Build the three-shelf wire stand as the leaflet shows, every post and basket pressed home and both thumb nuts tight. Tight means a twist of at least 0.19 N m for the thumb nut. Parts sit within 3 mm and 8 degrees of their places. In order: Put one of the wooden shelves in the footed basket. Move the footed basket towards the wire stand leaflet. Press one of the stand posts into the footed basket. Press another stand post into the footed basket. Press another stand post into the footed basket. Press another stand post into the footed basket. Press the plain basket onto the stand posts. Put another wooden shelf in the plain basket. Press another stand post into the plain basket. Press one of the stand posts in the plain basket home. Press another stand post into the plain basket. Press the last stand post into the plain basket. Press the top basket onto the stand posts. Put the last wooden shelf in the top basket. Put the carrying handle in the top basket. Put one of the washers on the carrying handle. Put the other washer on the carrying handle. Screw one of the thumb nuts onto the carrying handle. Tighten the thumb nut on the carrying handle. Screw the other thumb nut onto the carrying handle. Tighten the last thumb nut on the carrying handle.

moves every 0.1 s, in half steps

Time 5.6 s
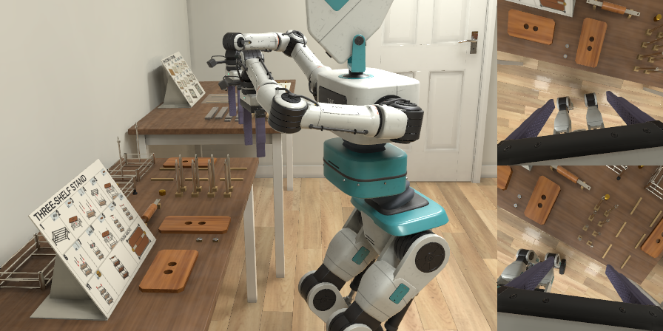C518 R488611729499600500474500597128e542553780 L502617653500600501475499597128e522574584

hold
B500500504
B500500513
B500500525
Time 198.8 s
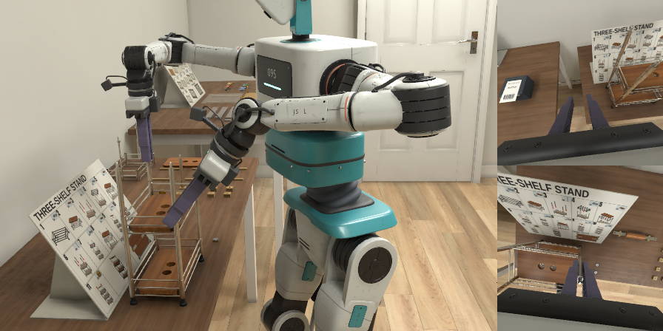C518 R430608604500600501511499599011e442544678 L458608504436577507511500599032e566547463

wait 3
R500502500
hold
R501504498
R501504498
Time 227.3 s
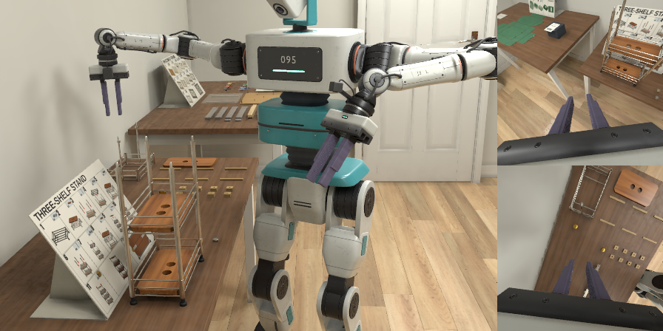C518 R380604735501600500600499510030e446550767 L533608549445577467449500586032e644547582

B500500467
R499500497 L503500499 B500500480
hold
R499500497 L503500499
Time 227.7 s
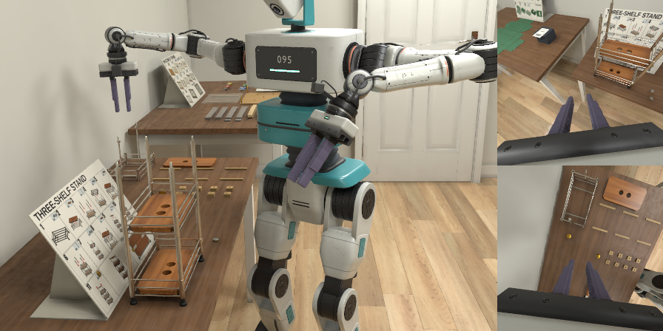C518 R384604746501600500600499503030e452550773 L524608551443577471455500589032e637547575

hold
hold
R501500503
R500500514
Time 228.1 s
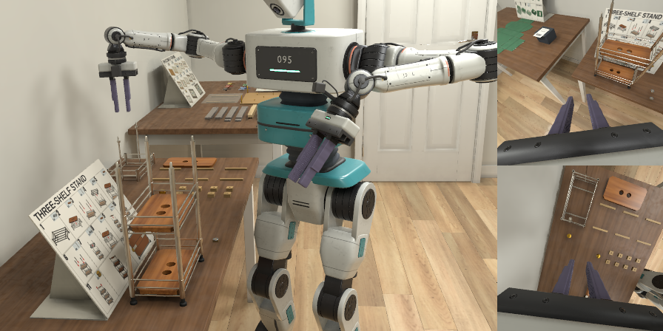C518 R384604746501600500600499503030e452550773 L525608551443577471455500589032e637547576

R501502529500502500500
R503506554500504500500
R505510577500506500500
R507512590500506500500
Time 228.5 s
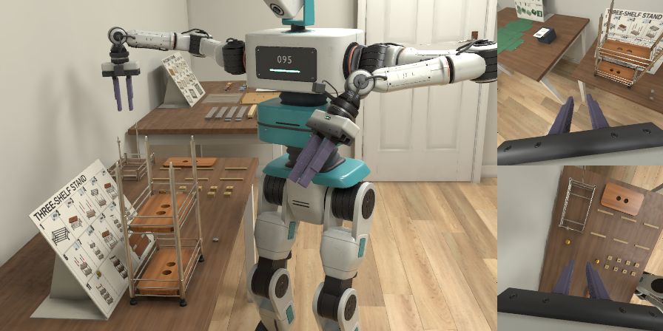C518 R384605757501600500600499501030e456549775 L525608550443577471455500589032e637547576

R508512595502506501500e526506512
R508512595502508501500
R508512595500508500500
R508512595502506501500
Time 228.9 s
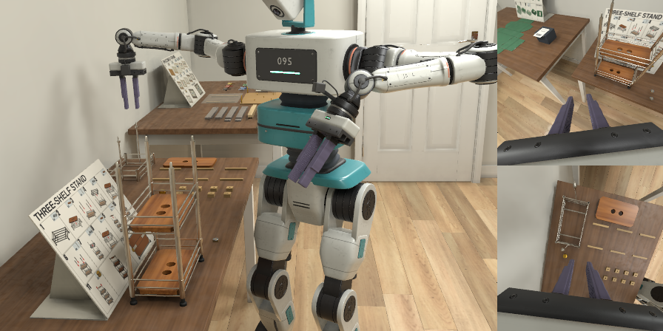C518 R386607777501600499600499495030e460550777 L525608550443577471455500589032e637548576

R507514593502506501500
R506522587502506501500
R504536579503506499500
R502552563503504499500e488524497
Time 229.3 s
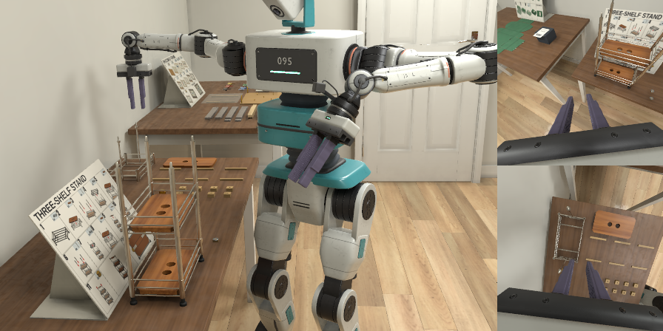C518 R388613796501600500600499491030e460550777 L525608551443577471455500589032e637548576

R502566546502504501500
R500574526
R499574516
R498568506
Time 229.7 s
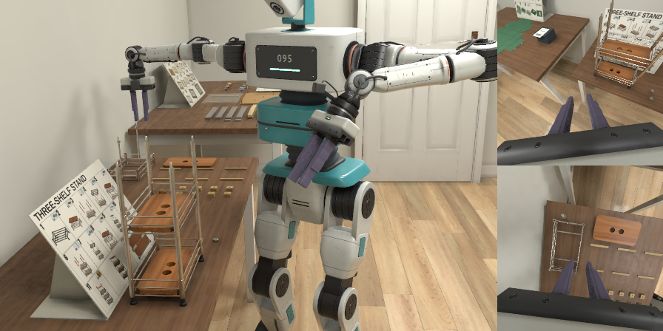C518 R388628803501600500599499489030e457557776 L525608551443577471455500589032e637546576

R499562502
R501546498
R501528498
R500512500
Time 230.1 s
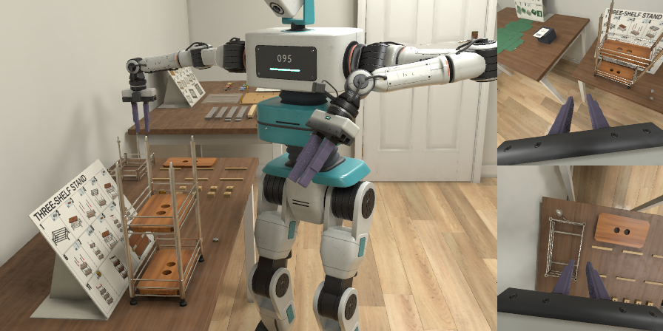C518 R388638803500600500599500489030e457561775 L525608551443577471455500589032e637546576

R500504500
hold
hold
R500500500e500508500 L500502500e500506500
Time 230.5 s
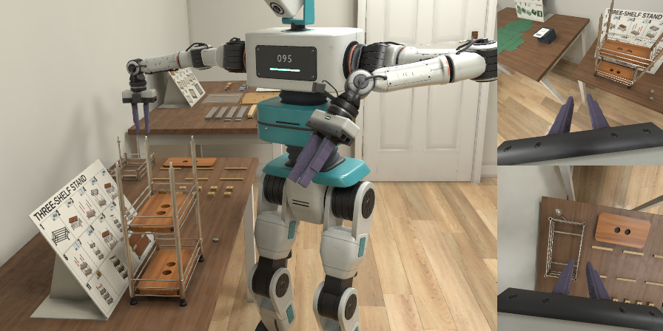C518 R388639803500600501599500489030e457561775 L525608550443577471455500589032e637546576

R500508500e500516500 L500510500e500514500
R500524500e500526500 L500524500e500524500
R500538500e500534500 L500538500e500534500
R500550500e498542499 L500548500e498540499
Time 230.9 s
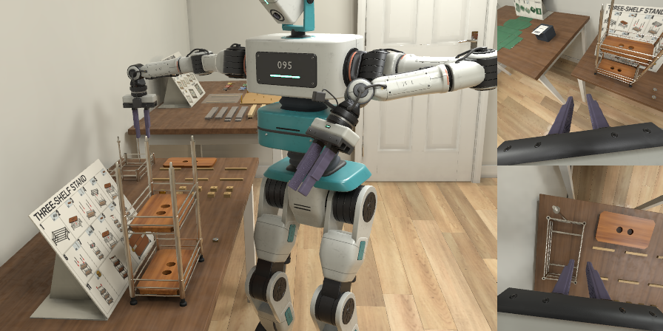C518 R388645803500600500599500489030e457566775 L525614550443577471455500589032e637551576

R500542500e498540499 L500542500e500538500
R500536500e500536500 L500536500e500536500
R500534500e500534500 L500536500e500534500
R500532500e500532500 L500534500e500534500
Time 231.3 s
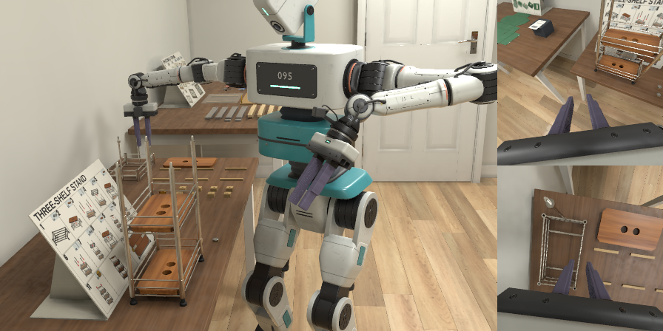C518 R388654803500600500599500489030e457575775 L525623550443577471455500589032e637559575

R500530500e500532500 L500530500e499534502
R500534500e500534500 L500534500e500534500
R500534500e500534500 L500534500e500534500
R500526500e502530501 L500524500e502532501
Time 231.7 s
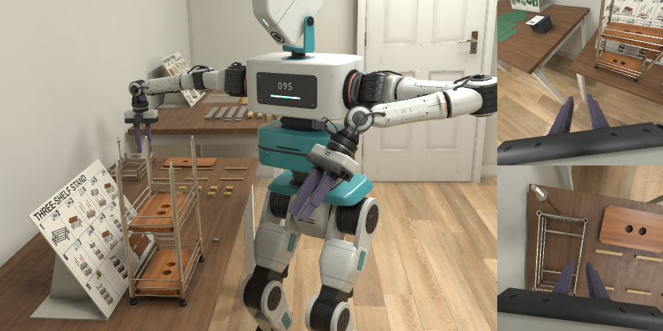C518 R388661803500600500599500489030e457582775 L525630550443577471455500589032e637567575

Re502518501 L500510500e501522503
hold
hold
hold
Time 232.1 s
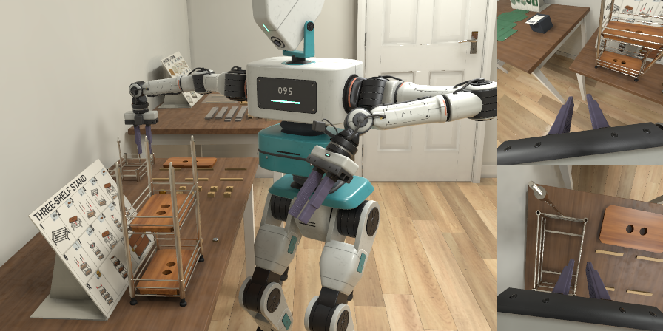C518 R388661803500600501599500489030e457584775 L525630550443577471455500589032e637570576

hold
R500506500
R500512500
R498522499
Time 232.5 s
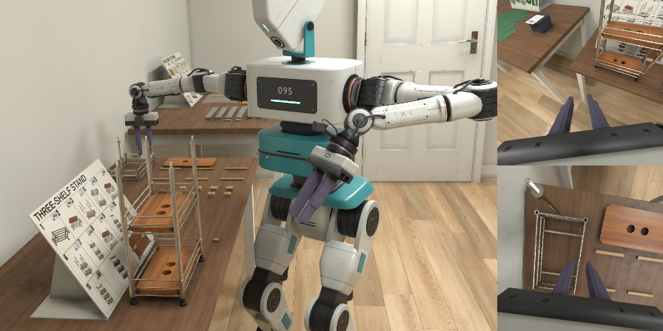C518 R388663803500600501599500489030e457584775 L525630550443577471455500589032e637569576

R497530498
R497532498
R497530498
R499528497
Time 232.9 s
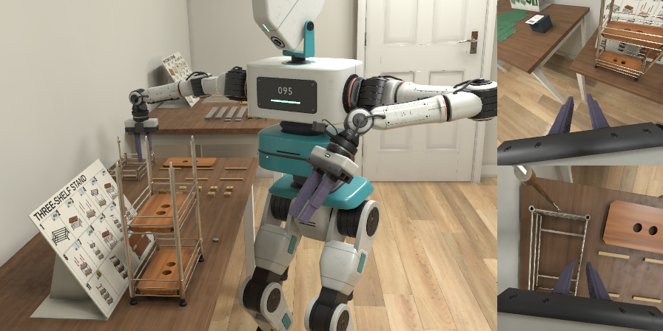C518 R388670803500600500599500489030e455587774 L525630550443577471455500589032e637570576

R501526498
R502524501
R499524502
R500524500
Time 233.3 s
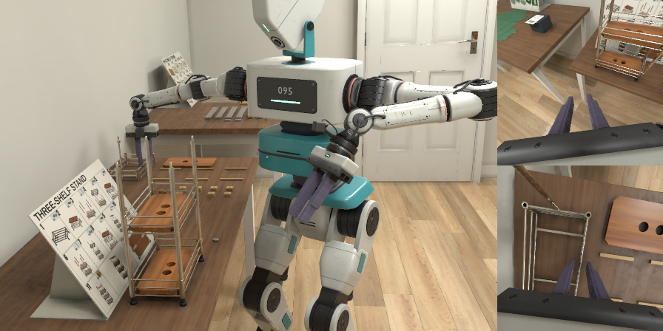C518 R388675803500600500599500489030e454590773 L525630550443577471455500589032e637570576

R502522501
R502520501
R500516500
R500514500
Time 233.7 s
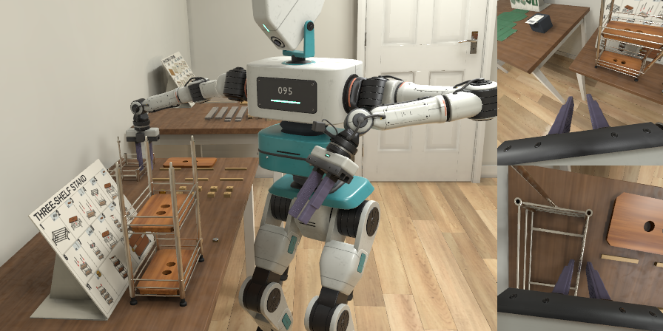C518 R388679803500600500599500489030e453592772 L525630550443577471455500589032e637570576

R500512500
R500508500
R498504499
R500502500
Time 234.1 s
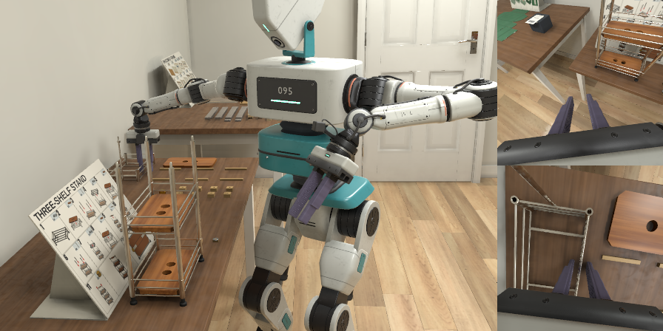C518 R388681803500600500599500489030e453593772 L525630550443577471455500589032e637570576

hold
hold
R500500500500500500470
hold
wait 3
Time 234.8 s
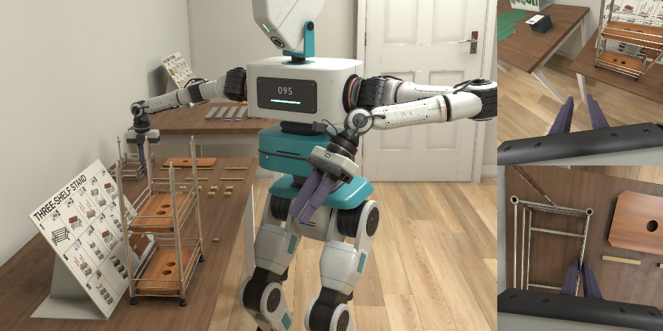C518 R388681803500600500599500489004e453593771 L525630550443577471455500589032e637570576

hold
hold
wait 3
R500496500 L500496500
R500486500e503492499 L500486500e500484500
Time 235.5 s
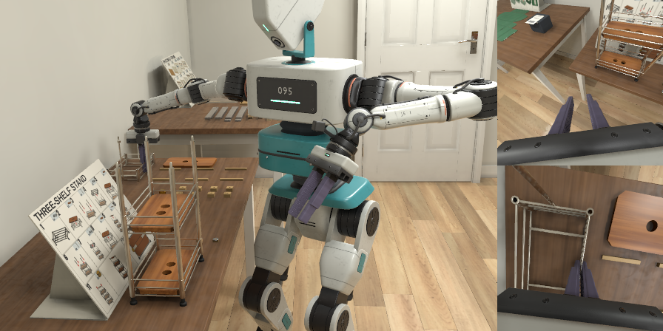C518 R388681803501600500599499489004e453593771 L525629550443577471455500589032e637569576

R500470500e501476498 L502470501e500468500
R496454500e503458502 L502458501e500456500
R497440501e509448508 L503450499e502458501
R498444499e509452508 L501452498e500462500
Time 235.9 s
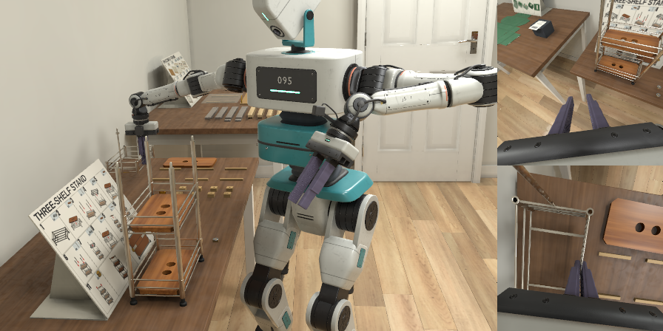C518 R388671803501600500599499489004e453585771 L525619551443577471455500589032e638561576

R500452500500502504500e507456504 L501458498e500460500
R500456500e505458503 L501458498e498456499
R498454499501500503500e503456502 L500458500e498454499
R500450500e502454501 L500456500e498454499
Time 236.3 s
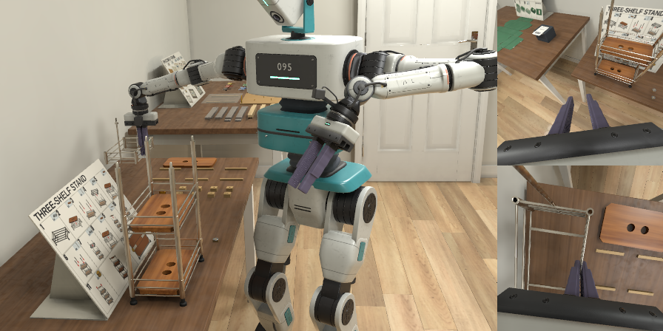C518 R388661803501600500599499489004e453575772 L525610551443577471455500589032e638552576

R499450502e502454501 L500456500e500454500
R499458502e500458500 L501462498e500456500
R500472500e500470500 L501476498e498464499
hold
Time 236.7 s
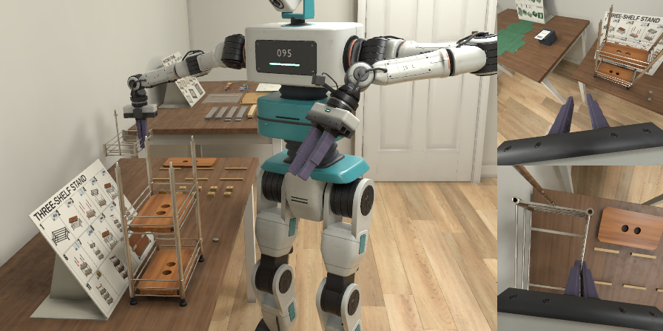C518 R388654803501600500599499489004e453567771 L525603551443577471455500589032e637543576

L500498500
hold
hold
hold
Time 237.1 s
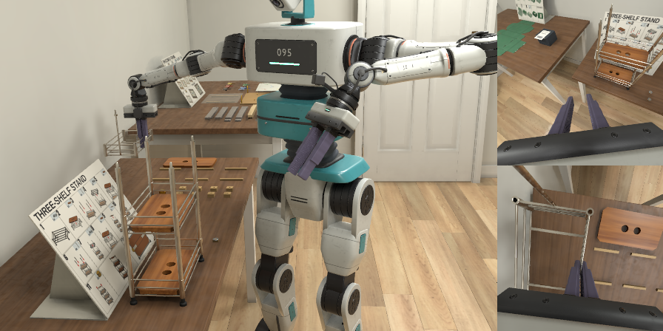C518 R388654803501600500599499489004e453567771 L525603551443577471455500589032e637543576

R498488489
R497476475
R501458453
R503444436
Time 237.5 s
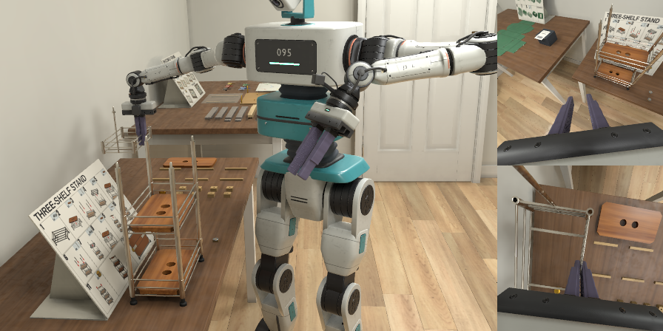C518 R388648796500600501599500488004e457564774 L525603551443577471455500589032e637543576

R504438427
R504436422
R505436418e520480510
R506436416
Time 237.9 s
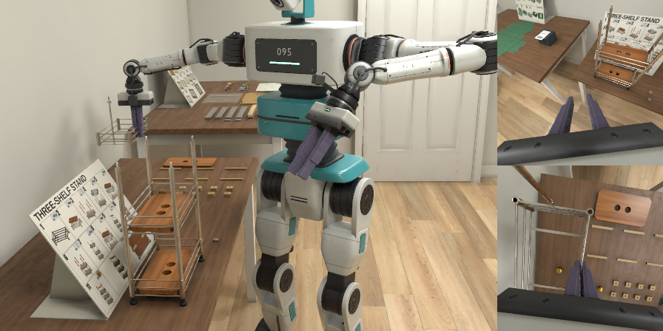C518 R389635778500600501599500488004e463557778 L525603551443577471455500589032e637542576

R506440416
R508446417
R507450414e496494500
R506452412
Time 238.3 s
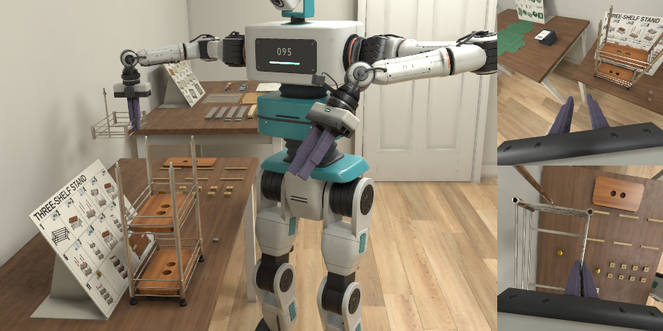C518 R391624760500600501599500488004e464554778 L525603551443577471455500589032e637542576

R508454410
R510456409e481496493
R511458405
R509458404
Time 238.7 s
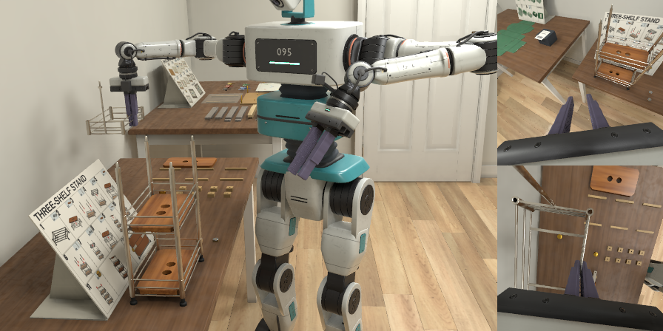C518 R393616740500600501599500488004e459552777 L525603551443577471455500589032e637542576

R509462404e461498482
R509462404
R510464407
R511464405
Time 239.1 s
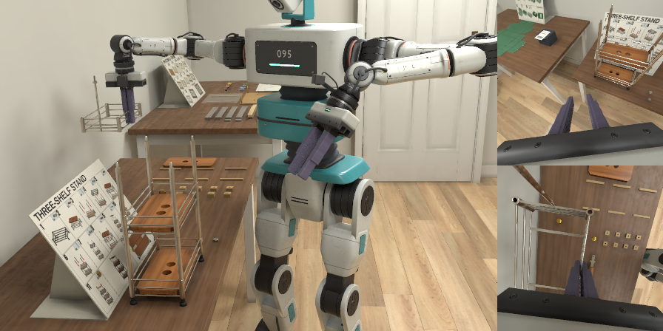C518 R395608720501600501599500488004e450551772 L525603551443577471455500589032e637543576

R512466406
R513464409
R516464411
R518464412
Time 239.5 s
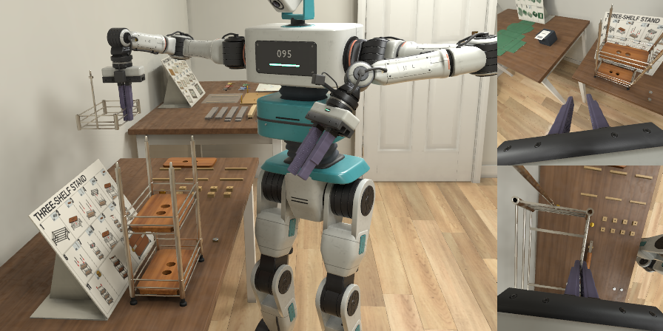C518 R398601700501600501599500488004e438550763 L525603551443577471455500589032e637543576

R521464411
R525464409
R529466410
R531468411
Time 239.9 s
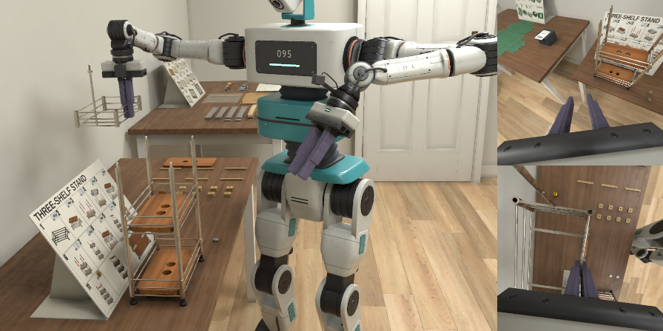C518 R404594680500600501599500488004e427549750 L525603551443577471455500589032e637543576

R535468411
R541468410e462484426
R543470411
R543470414498498503500
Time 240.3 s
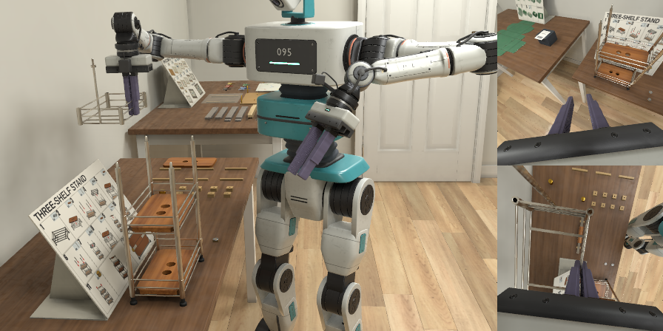C518 R413588661500600501599500488004e418546733 L525603551443577471455500589032e637542576

R545472415e476480418
R545472415
R541472417
R538474422e494472420
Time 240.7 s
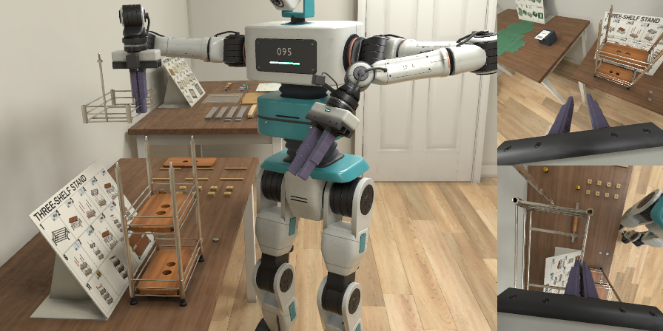C518 R422583642500600501599500489004e413542714 L525603550443577471455500589032e637542576

R529478440e500466443
R518484464
R508492484
hold
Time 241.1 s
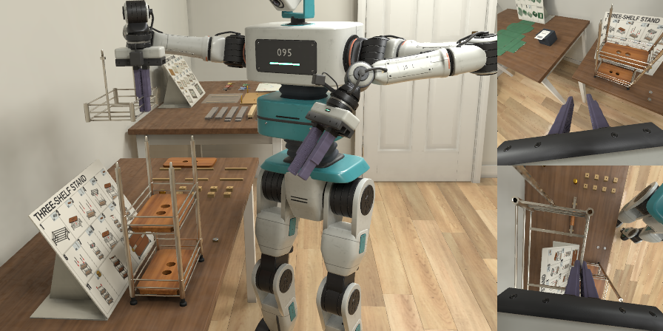C518 R426581635500600500599500489004e413538706 L525603551443577471455500589032e637542576

R500496500
hold
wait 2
Re503488502
Re506472509
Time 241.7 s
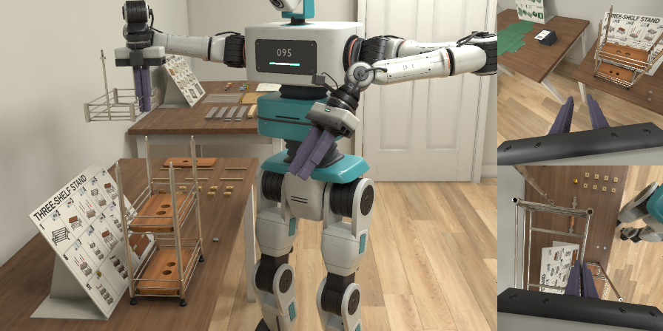C518 R426581635500600500599500489004e414537706 L525603550443577471455500589032e637543576

Re507462512
R500496500501500503500e510458511
Re511458509
R500496500e512458510
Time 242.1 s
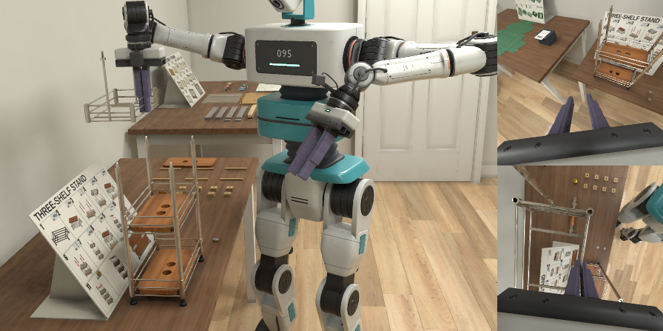C518 R426581635500600500599500489004e416529708 L525603551443577471455500589032e637543576

Re513456509
Re516458508
Re517456506
Re520454506
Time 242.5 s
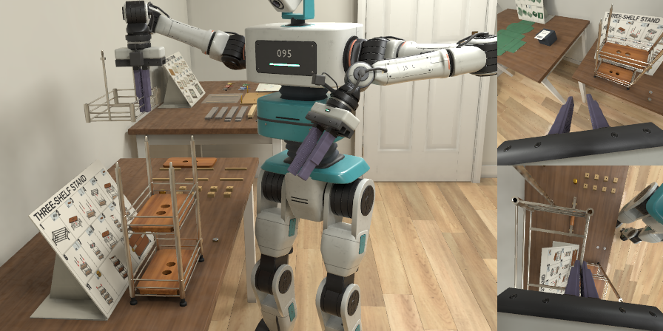C518 R426581635500600500599500489004e419520710 L525603550443577471455500589032e637543576

Re522452502
Re525452502
Re523456501
hold
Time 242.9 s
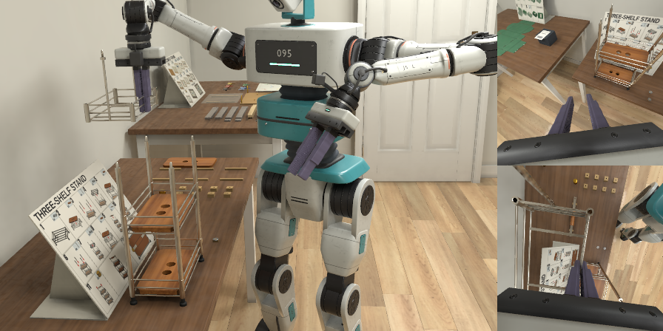C518 R426581635500600500599500489004e423511711 L525603550443577471455500589032e637543576

hold
hold
R506496490
R512496477e494506475
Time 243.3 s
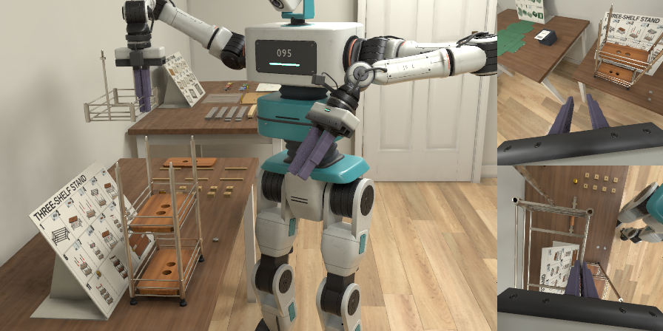C518 R426581635500600500599500489004e424510710 L525603551443577471455500589032e637543576

R522498455e492512452
R529498436
R536498425
R541496424
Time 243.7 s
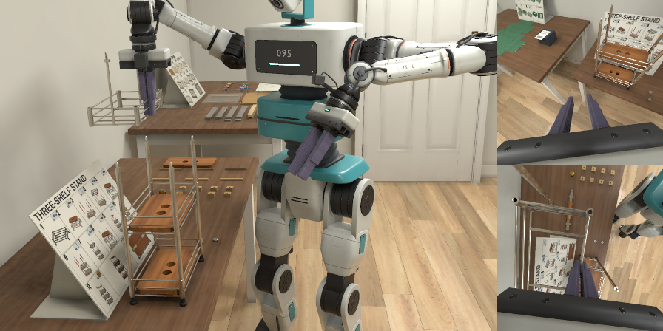C518 R432581622500600501599500489004e424510696 L525603550443577471455500589032e637543576

R544498424
R542500423
R542500423
R542498423
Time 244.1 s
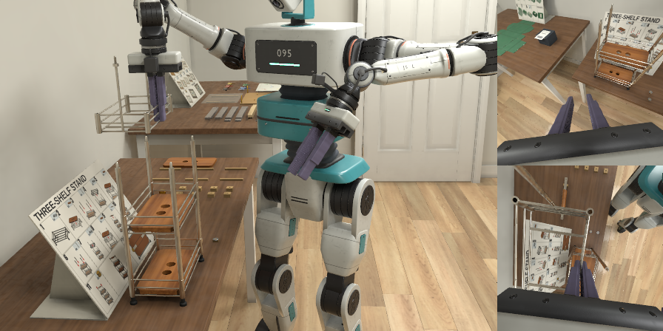C518 R441582605500600501599500489004e430509679 L525603550443577471455500589032e637543576

R542496420
R541496421
R539496423e548508429
R537498424
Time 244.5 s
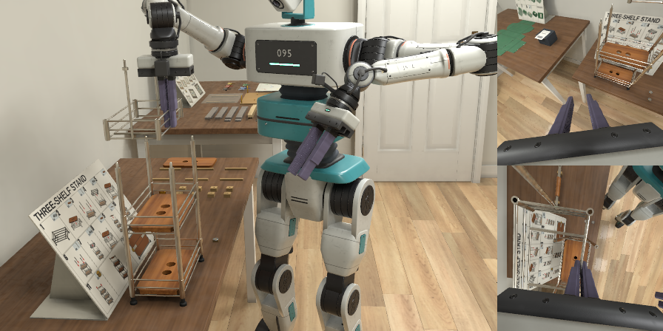C518 R451582588500600501599500489004e439511662 L525603550443577471455500589032e637543576

R537498424
R535502427
R522512450499500502500
R509520475
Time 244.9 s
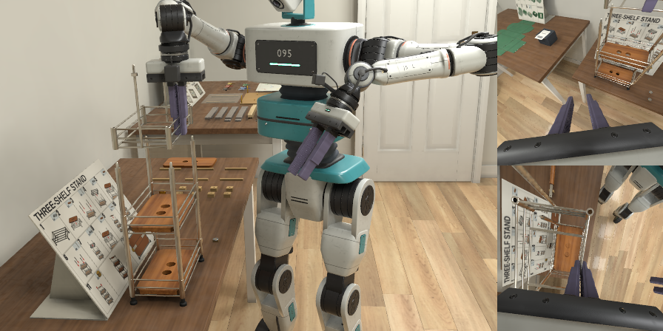C518 R458583573501600501599500489004e450517648 L525603550443577471455500589032e637543576

R501522491
R498516499
R499510502
R499506502
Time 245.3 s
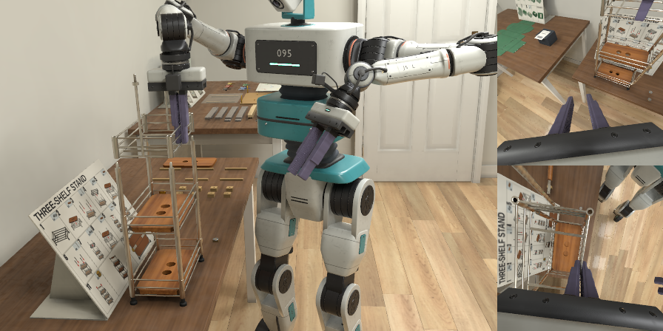C518 R458588572501600501599499489004e450519647 L525603550443577471455500589032e637543576

hold
hold
hold
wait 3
R499494502
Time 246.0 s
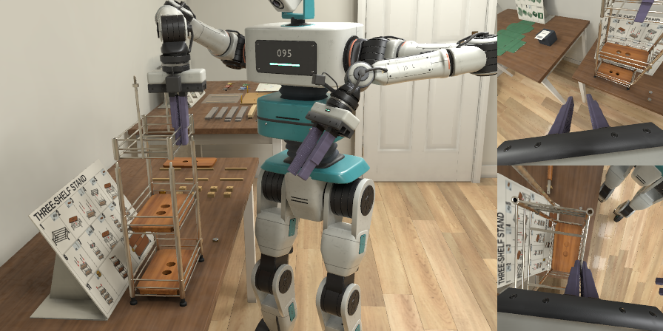C518 R458588572501600501599499489004e449519647 L525603550443577471455500589032e637543576

hold
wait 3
R498498499
R499498497
hold
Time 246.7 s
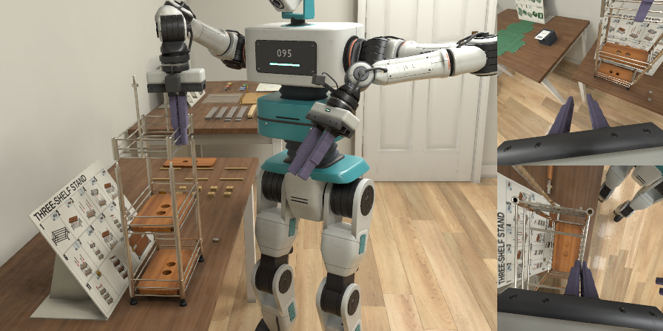C518 R458588572501600501599499489004e450519647 L525603550443577471455500589032e637543576

R501498498
R501500498
R498502499
R498502499e503496499
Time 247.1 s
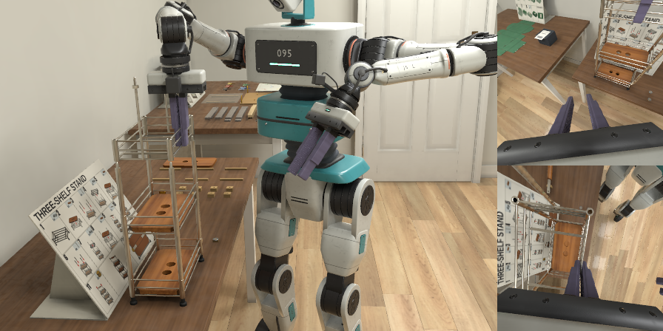C518 R458589572501600501599500489004e450520646 L525603550443577471455500589032e637543576

R498502499
R500502500
R500504500
R502504501
